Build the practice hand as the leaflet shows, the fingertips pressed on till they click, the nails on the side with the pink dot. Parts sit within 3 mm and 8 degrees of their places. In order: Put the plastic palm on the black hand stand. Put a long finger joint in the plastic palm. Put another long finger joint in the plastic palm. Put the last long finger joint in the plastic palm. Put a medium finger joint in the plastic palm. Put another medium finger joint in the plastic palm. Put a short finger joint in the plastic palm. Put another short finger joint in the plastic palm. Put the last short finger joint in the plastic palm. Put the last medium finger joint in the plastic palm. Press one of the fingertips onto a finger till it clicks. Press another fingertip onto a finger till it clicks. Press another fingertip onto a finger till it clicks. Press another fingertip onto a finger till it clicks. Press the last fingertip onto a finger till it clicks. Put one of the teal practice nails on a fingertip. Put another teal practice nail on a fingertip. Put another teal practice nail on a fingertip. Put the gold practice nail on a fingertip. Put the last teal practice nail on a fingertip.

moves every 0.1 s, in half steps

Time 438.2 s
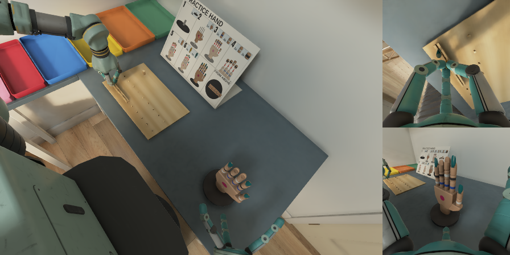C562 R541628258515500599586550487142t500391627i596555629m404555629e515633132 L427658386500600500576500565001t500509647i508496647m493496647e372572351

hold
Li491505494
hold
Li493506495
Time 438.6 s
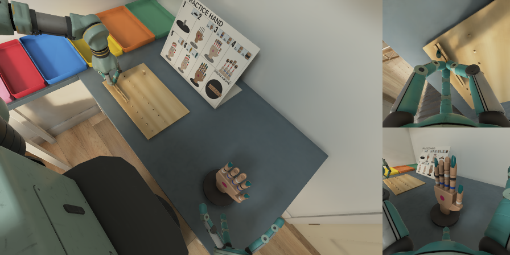C562 R541628258515500599586550487142t500391627i596555629m404555629e515633132 L427658386500600500576500565000t500508646i506495646m493496646e372572351

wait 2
L500492496
L502488496
L500480496
L500472496
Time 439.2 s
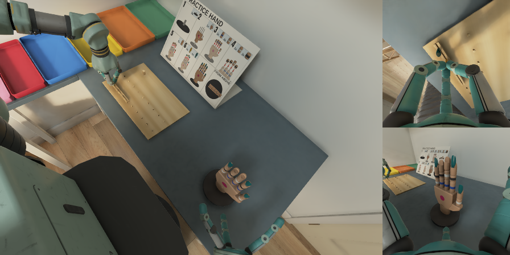C562 R541628258515500599586550487142t500391627i596555629m404555629e515633132 L427657385500600500576500566000t500508646i506495646m493496646e372572351

L500462496
L502454496
L502446496i494507496m508508495
L502436494
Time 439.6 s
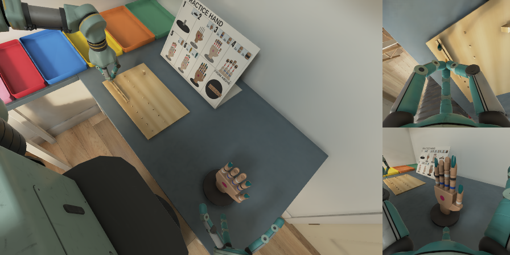C562 R541628258515500599586550487142t500391627i596555629m404555629e515633132 L428649385500600500576500566000t500508646i506496646m493496646e370570349

L507428490
L513422485
L524420473
L536420462
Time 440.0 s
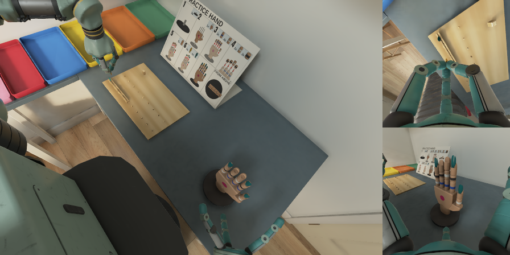C562 R541628258515500599586550487142t500391627i596555629m404555629e515633132 L430635383500600500576500566000t500509646i507496646m493496646e369569349

L553428447
Re502500502 L566438436e535484522
L575452426
L579460423
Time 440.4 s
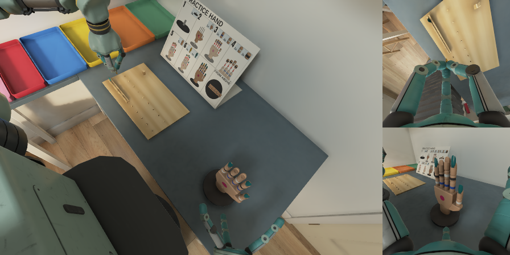C562 R541628258515500599586550487142t500391627i596555629m404555629e515633132 L441623372500600500576500565000t500509646i507496646m493496646e374566352

L583468419
L585468417
L587466417500502500500
L585464419
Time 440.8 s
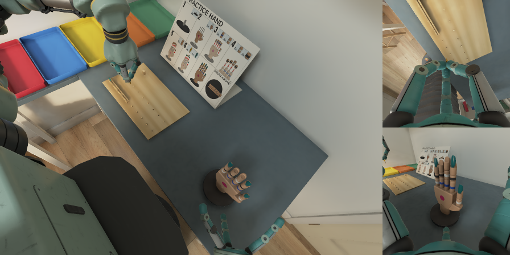C562 R541628258515500599586550487142t500391627i596555629m404555629e515633132 L457618357500600500576500565000t500509646i507496646m493496646e388563359

L583466421e598474530
L581468421i495507496m507508494e603472524
L581466423
L583464423
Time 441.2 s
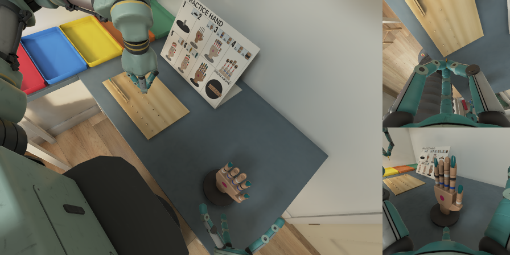C562 R541628258515500599586550487142t500391627i596555629m404555629e515633132 L473612343500600501576500565000t500509646i507496646m493497646e407558364

L583464423
L583468421
L581468421
L581464421
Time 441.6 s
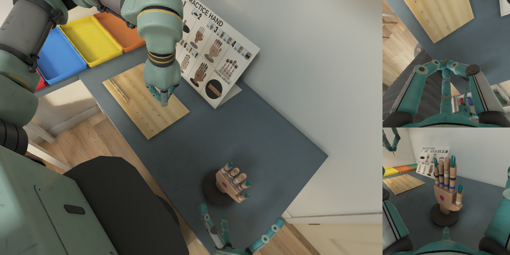C562 R541628258515500599586550487142t500391627i596555629m404555629e515633132 L489606328499600501576500565000t500509646i507497646m493497646e430554364

L581464421
L581468421500502498500
L581472421
L581474421t500491495i496506496m506507495
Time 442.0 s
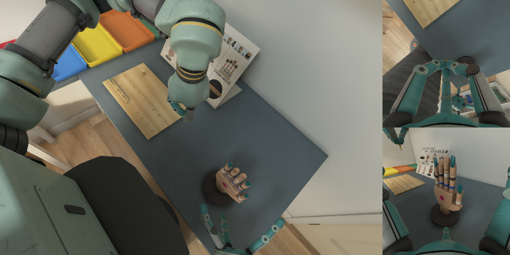C562 R541628258515500599586550487142t500391627i596555629m404555629e515633132 L505600314500600501577500564000t500509646i507497646m493497646e453549358

L579478421
L577486423
L573492424
L568494428
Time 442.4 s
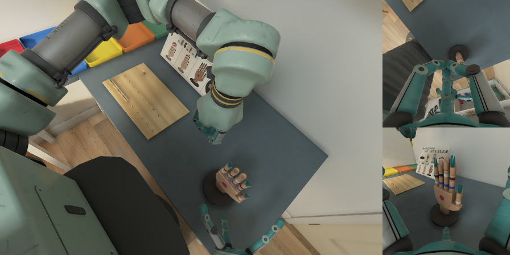C562 R541628258515500599586550487142t500391627i596555629m404555629e515633132 L520597299500600501577500564000t500509646i507496645m493497646e472547348

L562498434
L554500441
L545504449
L539504452
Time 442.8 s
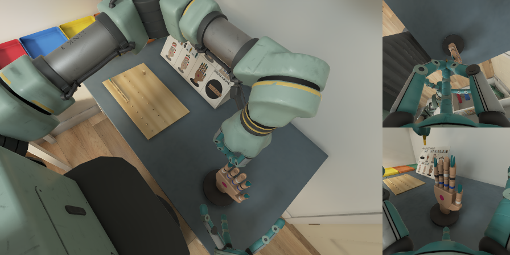C562 R541628258515500599585550487142t500391627i596555629m404555629e515633132 L532598287500600501577500564000t500509646i507496645m493497646e484546337

L535508458500502500500
L530512464
L524520475t500490495i497506497m505508496
L515526487
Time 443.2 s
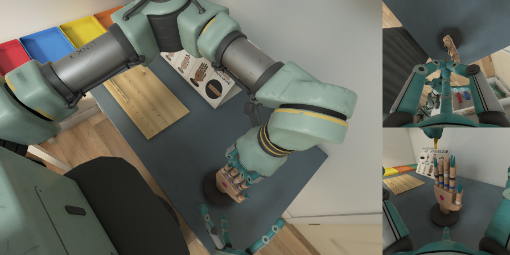C562 R541628258515500599586550487142t500391627i596555629m404555629e515633132 L538600280499600501577500563000t500509646i507496645m493497646e491547330

L508526496
L504522502498500498500
L500516504
L498510504
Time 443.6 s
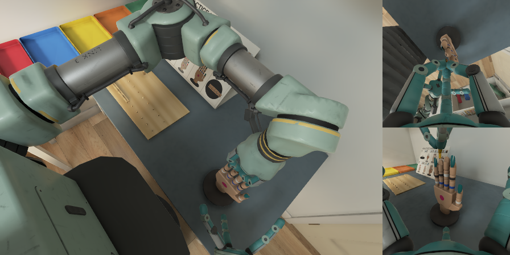C562 R541628258515500599586550487142t500391627i596555629m404555629e515633132 L540605280500600500577500564000t500509646i507496645m493497646e492551330

hold
hold
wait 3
L496498502
L496498504
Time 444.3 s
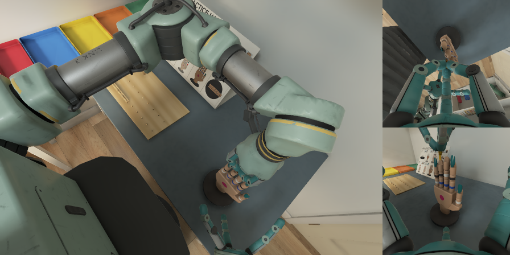C562 R541628258515500599586550487142t500391627i596555629m404555629e515633132 L540606280500600500577500564000t500509646i507496645m493497646e492551331

hold
L496498502
hold
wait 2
L496500502
